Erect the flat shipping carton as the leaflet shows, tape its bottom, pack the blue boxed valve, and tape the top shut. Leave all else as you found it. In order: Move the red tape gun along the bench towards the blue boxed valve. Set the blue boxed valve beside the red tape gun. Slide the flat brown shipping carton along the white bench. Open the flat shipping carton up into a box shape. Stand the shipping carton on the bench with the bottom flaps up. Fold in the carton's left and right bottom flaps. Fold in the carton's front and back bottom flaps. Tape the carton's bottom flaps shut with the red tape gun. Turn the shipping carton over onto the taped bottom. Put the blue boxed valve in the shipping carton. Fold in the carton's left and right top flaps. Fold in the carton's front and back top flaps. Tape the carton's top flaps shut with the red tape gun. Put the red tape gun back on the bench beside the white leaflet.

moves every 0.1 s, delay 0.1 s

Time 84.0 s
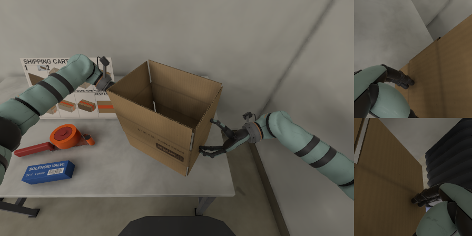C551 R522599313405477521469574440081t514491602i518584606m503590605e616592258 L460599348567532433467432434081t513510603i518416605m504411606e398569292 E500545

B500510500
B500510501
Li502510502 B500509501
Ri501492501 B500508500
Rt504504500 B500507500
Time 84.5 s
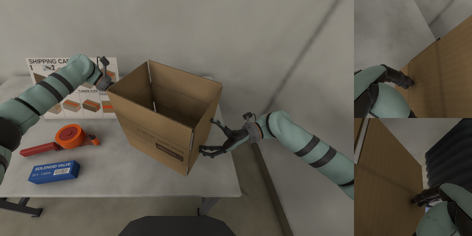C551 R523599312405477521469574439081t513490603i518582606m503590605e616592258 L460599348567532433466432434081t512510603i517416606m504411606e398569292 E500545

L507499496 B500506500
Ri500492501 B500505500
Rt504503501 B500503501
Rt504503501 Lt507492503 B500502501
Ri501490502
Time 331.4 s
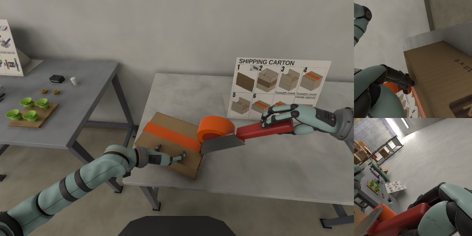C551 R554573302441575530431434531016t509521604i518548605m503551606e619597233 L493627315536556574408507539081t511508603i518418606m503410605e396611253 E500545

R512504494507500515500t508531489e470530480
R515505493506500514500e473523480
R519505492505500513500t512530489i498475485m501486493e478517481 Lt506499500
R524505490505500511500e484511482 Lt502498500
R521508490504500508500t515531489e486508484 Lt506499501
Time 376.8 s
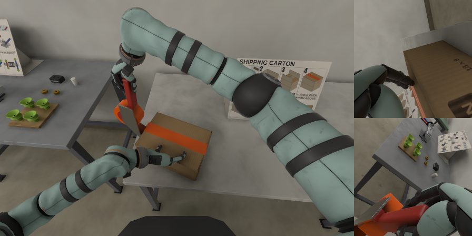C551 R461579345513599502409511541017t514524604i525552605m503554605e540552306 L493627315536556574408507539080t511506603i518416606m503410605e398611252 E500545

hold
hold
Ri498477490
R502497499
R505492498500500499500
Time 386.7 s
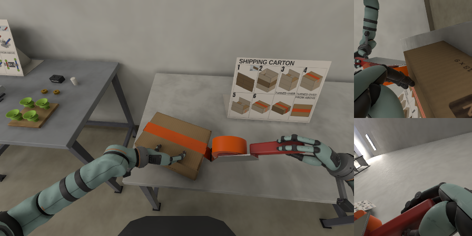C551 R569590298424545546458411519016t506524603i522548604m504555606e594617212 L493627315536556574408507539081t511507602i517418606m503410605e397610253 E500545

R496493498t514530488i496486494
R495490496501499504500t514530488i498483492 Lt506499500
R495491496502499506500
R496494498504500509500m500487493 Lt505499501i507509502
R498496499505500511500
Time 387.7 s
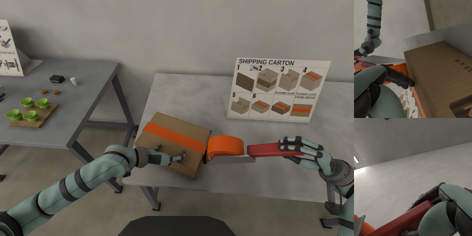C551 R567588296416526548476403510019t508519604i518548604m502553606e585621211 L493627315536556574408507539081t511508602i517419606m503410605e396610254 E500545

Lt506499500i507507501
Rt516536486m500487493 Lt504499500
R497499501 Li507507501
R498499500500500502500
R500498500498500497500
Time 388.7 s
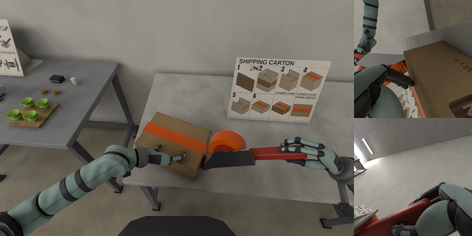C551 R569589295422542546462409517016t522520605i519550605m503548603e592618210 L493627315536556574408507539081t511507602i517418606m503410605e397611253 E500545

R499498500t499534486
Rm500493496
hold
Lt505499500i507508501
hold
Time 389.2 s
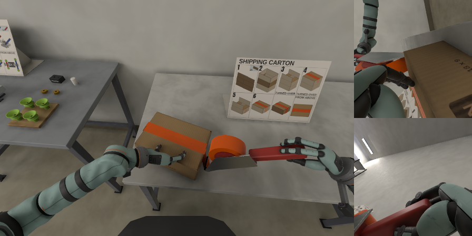C551 R569589295421541546462409516018t517520605i522549605m503551605e592618210 L493627315536556574408507539080t511507603i517418606m503410605e397611253 E500545

R499498500500500501500 Lt506499500i508507501
Lt505499500
hold
R499495504501503501500
R499491508503506500500t503534486m501490495
R499490509504507502500
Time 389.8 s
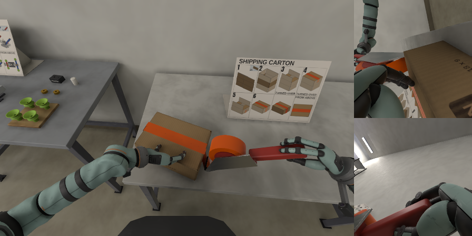C551 R569589296422542548462409517018t517520605i522549605m503551605e592618210 L493627315536556574408507539081t511507602i518418606m503410605e397611253 E500545

R499492507505506505500
R499495505505504508500
R499498504505503511500
R499501502506501512500
R498504501506500511500
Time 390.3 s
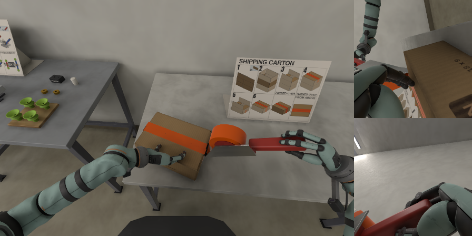C551 R569586299424531558471405513019t513519605i522548604m503552605e584621212 L493627315536556574408507539081t511507602i518418606m503410605e397611253 E500545

R498504501504500508500t510536485i495487493m501487493
R498501501502500505500
Rt516537485i496489494
Li507508501
hold
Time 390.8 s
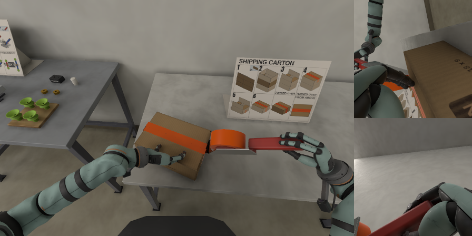C551 R569587299423521560480402509019t506519604i519546603m504554606e579623212 L493627315536556574408507539081t511507602i518418606m503410605e396610253 E500545

Rt518537485i498488495
R499498500499499499500
R501498499497499494500e512495499
R503498498496500491500
R504498498496500491500 Li507509502
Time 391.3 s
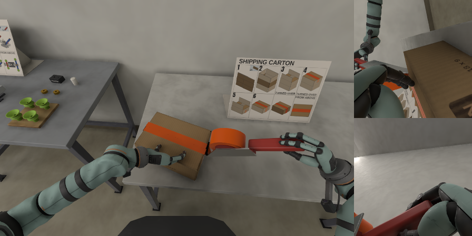C551 R569588299424528559473404512019t512519605i519548604m504553605e583622212 L493627315536556574408507539081t511507602i517418606m503410605e397611253 E500545

R502498499497499495500t508535485i498484493
Rt503535485m500492496 Li507510502
R499498501501500502500 Li507509501
Rt499534486m500495498 Lt506499500
R499498500 Lt505499500
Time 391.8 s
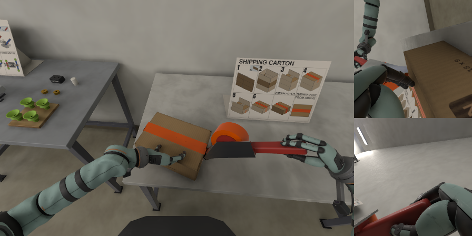C551 R571588299427539557463408516016t522520605i518549605m503547603e588620211 L493627315536556574408507539081t511507602i517418606m503410605e397611253 E500545

Rt498534486 Lt506499501
Li507510502
Li507509502
Lt505499500
Rt500535486m501492496 Lt504499500
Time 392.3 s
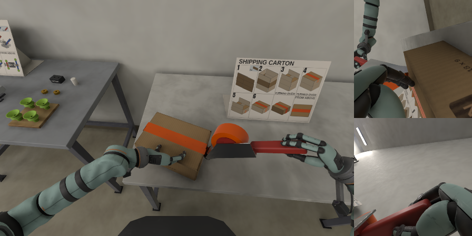C551 R571588299427538557464408516017t518520605i518549605m503549604e588620211 L493627315536556574408507539081t511507603i517418606m503410605e397611253 E500545

Lt505499500
R496496502500500501500 Li507508501
R493494504500499501500
R493494505501498504500
R495496504503498508500
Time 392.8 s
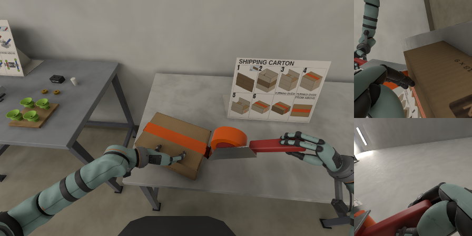C551 R569587299427539556464408516018t513520605i518549605m504552605e588620212 L493627315536556574408507539081t511507602i517418606m503410605e397611253 E500545

R497498502505499511500
R498501501505500512500
R498503501505500512500t509535485i498486494m500487493
R498505501505500511500t513536485i498488495 Lt504499500
R498503501504500508500
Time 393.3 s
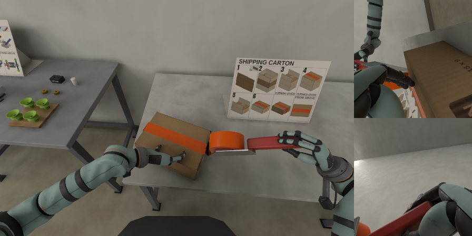C551 R568588300421523557479403510019t504519604i518547604m504554606e581623214 L493627315536556574408507539081t511507602i517418606m503410605e396611254 E500545

R497500501t520537485i500491496 Lt506499500
Li507509502
Rt522538485i501492497m500486492
R498498501
R498499501t523538484m500485492 Lt505499500i507508501
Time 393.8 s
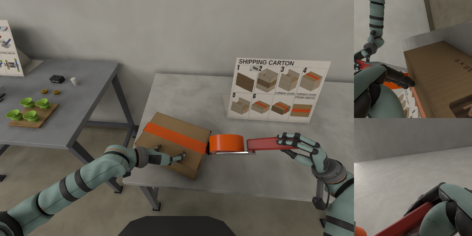C551 R568589300420518558483402507019t502519604i517546603m504554606e578624214 L493627315536556574408507539081t511508602i517418606m503410605e396610254 E500545

R498503501
R497507501502499505500t523538483i499491496 Li507507501
R497509501
R497507501501499503500 Li508507501
R497500500498499497500
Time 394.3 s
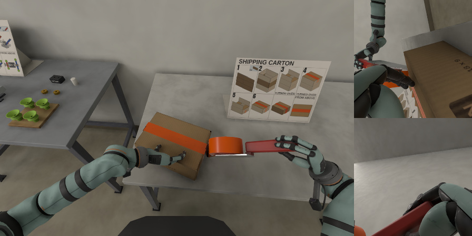C551 R568592300420517558483402507019t504518604i518546603m505554606e577624213 L493627315536556574408507539081t511508602i517418606m503410605e396610254 E500545

R497494498495499492500
R498491497494499490500e518494497
R499489497494498489500t516538483i498487495e522492499
R499486497495499488500t511537484m500489493e525489500
R500483498495499488500t505536485i498485494m500492495e528486501
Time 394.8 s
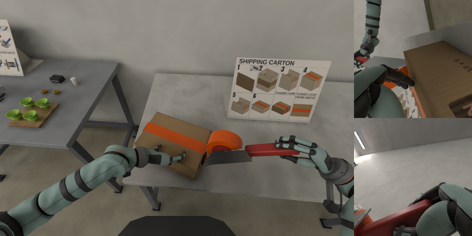C551 R568591299425539554464408516017t521519604i518549604m504548604e587620211 L493627315536556574408507539081t511507602i518418606m503410605e397611253 E500545

R501478498494499488500e533482504 Lt506499501
R501474499494500487500t496534486m500497499e537478507 Lt505499501
R501472501494500487500e539473511 Li507509502
R501470504494500487500t492533486m499500500e540468516 Lt505499500
R500472509495500487500e538464522
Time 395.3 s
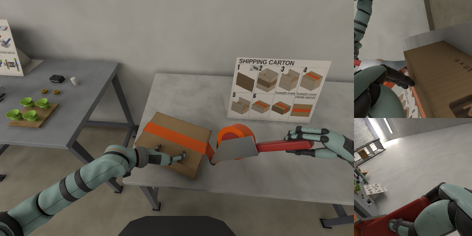C551 R569580298439565546440425527011t529522604i515548604m504543601e607608214 L493627315536556574408507539080t511507603i518418606m503410605e397611253 E500545

R501476514495501487500t490533485e534460526 Lt503499500i507508501
R501479519494501487500e530458530 Lt504499500
R501481523494500486500t491533485m501498499e526455534 Li507507501
R500483526495500486500t492532486i502484493e521452534
R500485525495500488500e514454532
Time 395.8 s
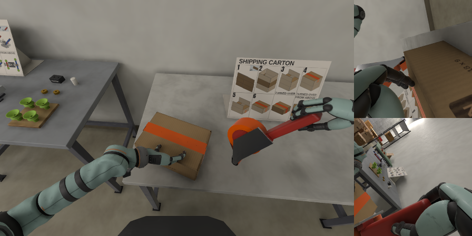C551 R571569306461585536421449535014t522522604i515550605m503548603e627584229 L493627315536556574408507539081t511507602i517418606m503410605e396610253 E500545

R500490514498501493500t495532486m501493497e506474517 Lt506499500
R500495504e500494505 Lt504499500
R500497500501500501500m501489495e499501501
Re500501502
R499498500500500500500
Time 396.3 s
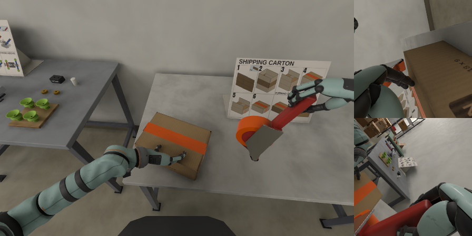C551 R572566313472591532416461538017t513522605i517551605m504552605e631572237 L493627315536556574408507539081t511507602i517418606m503410605e397611253 E500545

Lt506499500
hold
R499498500500500500500
Lt506499501
Lt505499501
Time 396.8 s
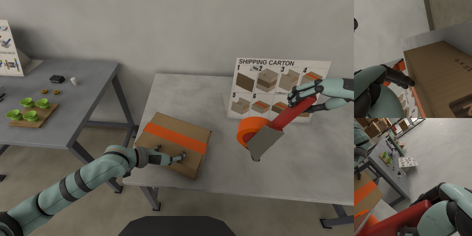C551 R572566313473591531416462538017t513522605i517551605m504553605e631572237 L493627315536556574408507539081t511507602i518418606m503410605e396611253 E500545

R499497500500500500500
hold
R498498500 Lt504499500
Lt506499500
Lt505499500
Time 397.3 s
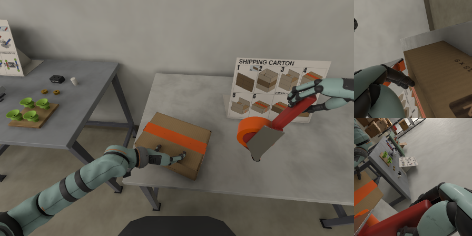C551 R572566313473591531416462538017t513522605i517551605m504553605e631571237 L493627315536556574408507539081t511507602i517418606m503410605e397611253 E500545

Lt502499500
Lt505499500
Lt502499500
Lt506499501
Lt505499500
hold
Lt506499500
Lt505499500
Lt506499501
Lt505499500
Rt501533485 Lt506499501
Lt505499500
Lt502498500i507507501
Lt505499500
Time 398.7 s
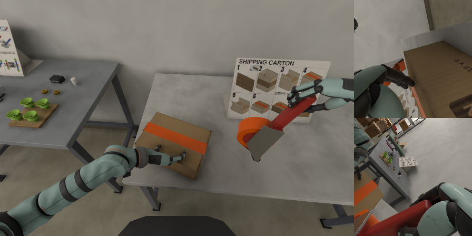C551 R572566313473591531416462538017t512522604i517551605m504553605e631571237 L493627315536556574408507539081t511508602i517418606m503410605e396611253 E500545

Lt502499500
Lt506499501
hold
Lt505499501i507508502
Lt504499500
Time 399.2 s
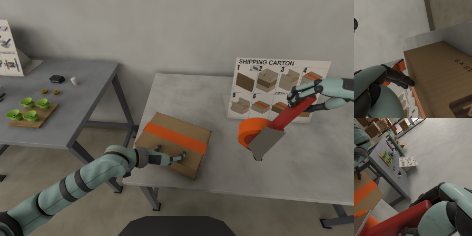C551 R572566313473591531416462538018t511522604i517551605m504553605e631571237 L493627315536556574408507539080t511507603i518418606m503410605e396611253 E500545

Rt505533485i500484493 Li507508501
hold
Li507507501
hold
Li507508502
Lt506499501
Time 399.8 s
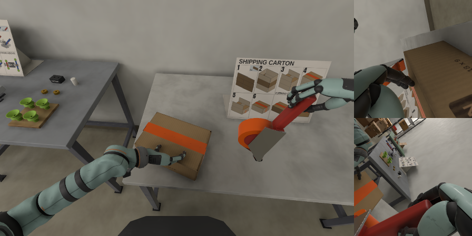C551 R572566313473591531416462538018t512522604i519550605m505554605e631571237 L493627315536556574408507539080t511507602i517418606m503410605e396611253 E500545

Li507508501
Lt505499500i507507501
hold
Lt506499500
Rt506533485i498485494 Lt504499500
Lt506499501
Lt504499500
Lt506499500
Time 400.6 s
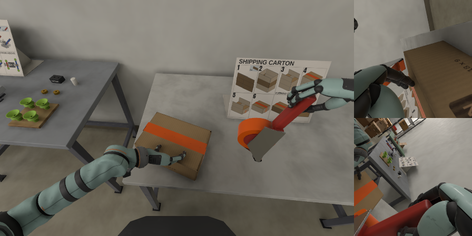C551 R572566313473591531416462538018t513522604i518551605m505553605e631571237 L493627315536556574408507539081t511507602i517418606m503410605e396610253 E500545

Lt504499500
Lt506499500
Lt504499500
Lt506499501
Lt504499500
Lt506499501i507507501
Lt504499500
Lt506499500
Lt505499500
Li507508502
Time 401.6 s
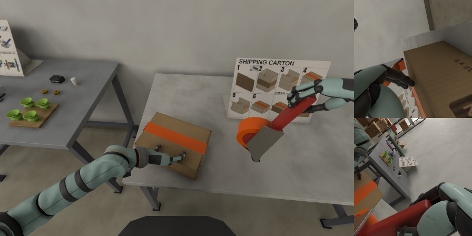C551 R572566313473591531416462538018t514522605i518551605m504553605e631571237 L493627315536556574408507539081t511507602i517418606m503410605e396611253 E500545

Lt506499501
Lt504499500i507508501
Lt506499500
Lt504499500i507507501
Lt506499500
Li507508502
Lt504499500
R506498501499503499500e500502498 L494501501i507508501
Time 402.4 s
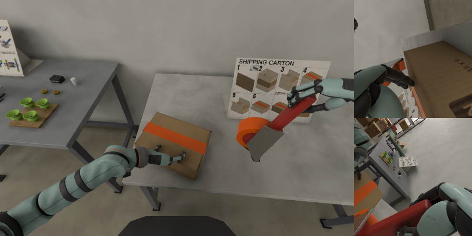C551 R572566313473591531416462538018t514522605i518551605m504553605e631571237 L493627315536556574408507539081t511507602i518418606m503410605e396611253 E500545

R520500505497510498500 L486490502t505499500i507507501
R530501508496515498500 L479479502
R533501507496516497500 L478472501t500503501i501499500
R534501506496517497500 L476473502t498504501i497490498e479478503
R534502507496517497500 L472480505i496488498e477475500
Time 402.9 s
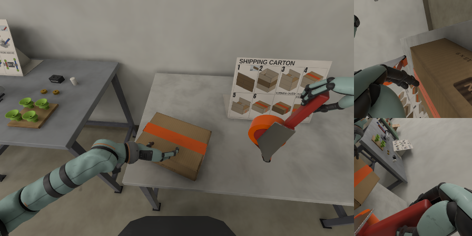C551 R582567315481593530422467553017t514522605i518551605m504553605e632569232 L486621315535557574408505539076t516506602i524424607m503410605e389604254 E500545

R534502508496517497500t502533484i499484493m499489495 L466484508t501502500i495490498e473469498
R534502508496517497500 L459483511t499501500e471463494
R534501508496516496500 L454481513e473461490
R534501508496516496500 L453481513i499499500e478466487
R534502508496517496500t501532485i501482492m501490496 L456482512
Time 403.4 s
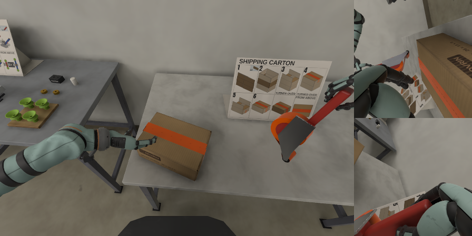C551 R604570320496597525443477579017t515523604i516552605m502552605e633565228 L465609321535557574408505539081t514511603i518412605m503410605e374585251 E500545

R534502508496517496500 L462484510
R534502508496517497500 L473489507
R535502508496517497500t500533485i498484494 L487494503
R535502508496517496500
R535501509496517496500
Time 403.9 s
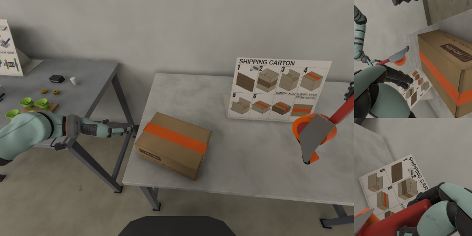C551 R622572325507598517467486594017t514522604i520551605m503553605e634558229 L449602326535557574408505539081t513511603i518411604m503410605e369577246 E500545

R534501509496517496500
R533502508496516496500
R529503508496515496500
R523505507497513496500e498485511
R515508505498511495500e499494511
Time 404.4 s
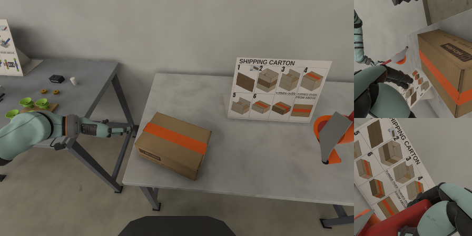C551 R644576330517598503500497600017t513523604i520551605m503553605e634547234 L449602326534557574408505539081t513511603i518411604m503410605e369577246 E500545

R506513504498508494500e499497507
R497516502498504493500e499498505
R489520501499502493500e500506505
R479516502499501491500e500506506
R465512503498500487500e500507511
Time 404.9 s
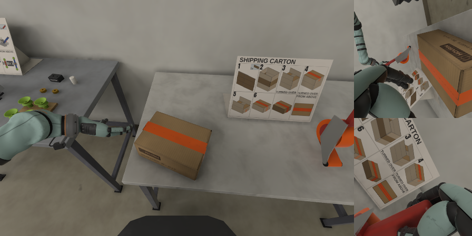C551 R646585332528596497513500599017t513523604i520551605m503553605e633546237 L449601325534557574408505539081t513511603i518411604m503410605e369576246 E500545

R455511503498499483500t503532485m501488495e498516520 Le501502500
R453508504498500481500
R454511505498500482500
R456512505498500482500
R457516504497500482500i496483493
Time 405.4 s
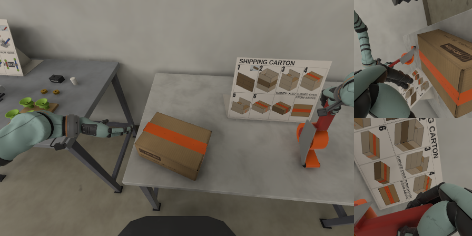C551 R625593335556583493513499599017t513523604i521551605m503554606e632557249 L449602326534557574408505539081t513511603i518411604m503410605e369577246 E500545

R458519504497500484500
R460521504498500487500
R462524503499500491500
R464528502t507531486i500482492m501485493
R467531502500500501500
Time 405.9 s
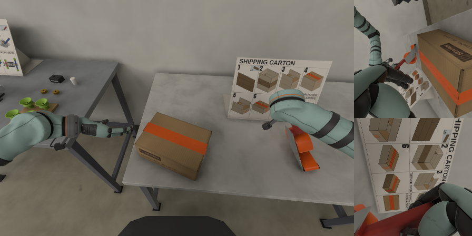C551 R603604338576565490513500599017t508524603i517551605m503555606e620577267 L449602325534557574408505539081t513511603i518411604m503410605e369577245 E500545

R470532502501500505500
R473533502502499507500t512531486i498485493
R477534502502499508500
R481534501502500510500t516533486i497486495
R485533501502500510500e493508500
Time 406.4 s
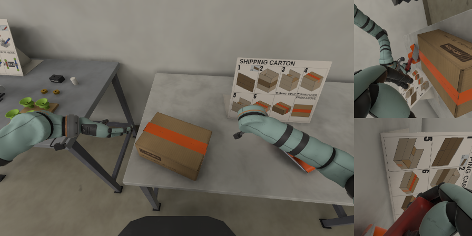C551 R587623340571570491513500599016t505523603i520549604m504554605e609591272 L449602326535557574408505539081t513511603i518411604m503410605e370577246 E500545

R489531501502499509500t516533485i497484493m500488495e496504500
R491528501503499508500e498504498
R493525500503499508500e499504497
R494521499503499507500e500503497
R496517499502499505500t510533485i499481492m501490496
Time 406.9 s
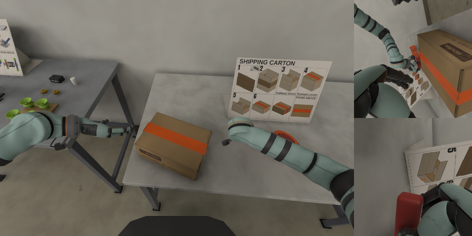C551 R579641341561579491513501599017t512523604i517552606m503552604e604595272 L449602325535557574408505539081t513511603i518411604m503410605e369577245 E500545

R498512499501499503500t505519494i500488496m500495498
R499505499501500502500t498501500i500498500m500499500
R500500499t497498500i501500500m500501500
Rt497498499i500501499m500502500
Rt498498499i500501499m500503500
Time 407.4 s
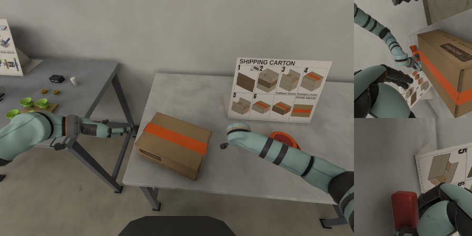C551 R578647341557582493513500599019t515521604i517554606m503552605e604596271 L449602325535557574408505539081t513511603i518411604m503410605e369577246 E500545

Ri500502499m500503500
Rt499494500i500509500m500508500
Rt499489501i500513500m500513501
Ri500513500m500514501
Rt500493501
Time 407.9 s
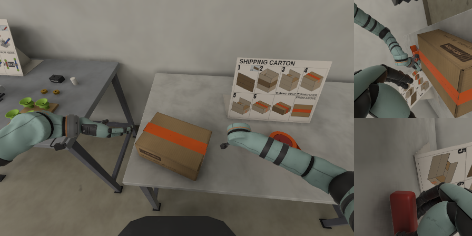C551 R578647341557582493513500599033t512515604i518562605m503560605e604596271 L449602326535557574408505539081t513511603i518411604m503410605e369577246 E500545

hold
Ri500501500m501502500
hold
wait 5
R502499499 L501499499
hold
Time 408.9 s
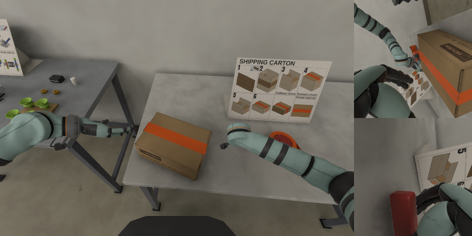C551 R578647341557582493513500599049t512508605i518570605m504570605e604596271 L449602326535557574408505539081t513511603i518411604m503410605e369577246 E500545

L501499499
hold
hold
R497486499t500498500i500503500m500503500 L502499502493494499500t500498501i500501501m500501500
R495474499t500497500 L504500505486488498500t500497501i500503501m500503500
R495470500t500494500i500506500m500506500 L505500507483484497500t500496501i500505502m500501500
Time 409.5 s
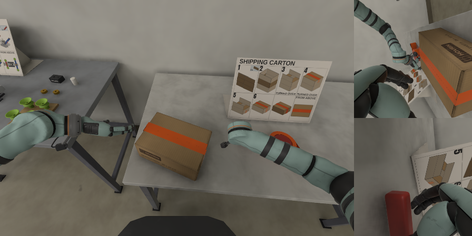C551 R577643341557582493512500599051t512508605i518571605m504571605e604596271 L449603327530562572406508532081t513510603i518411604m503411605e369576247 E500545

R495470500t500497500i500503500m500503500 L506500508481481496500t500488503i499510503m500504501
R496471496t500495500i500505500m500505500e501495504 L506500508480479495500t500496501i500502500m500504500
R497471492 L505500509480478495500t500493501i500502500
R498471490t500496500i500504500m500504500 L505501508481478494500t500502499i500496499m500500499
R499472490t500497500i500503500m500503500 L506501508482477493500t499499499i500502499m500504500
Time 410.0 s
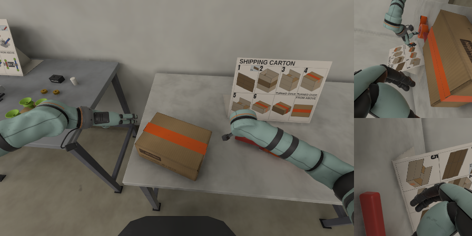C551 R575627339557582493512500599064t512501605i518578605m504577605e605594272 L452605331513584553403521490071t513501606i518419606m504416605e370568257 E500545

R499472491 L506500509483477493500t499499499m500505500
R498471491t501498500i500502500m500502500 L505501509483477492500t500497499i500503499
R498471491i500501500e496502503 L504502509484476492500t500497500i500503500m500505500
R498474492 L504502509486475492500t500494501i500504501m500502500
R499484495 L505502508487475491500t500498500i500502500m500502500
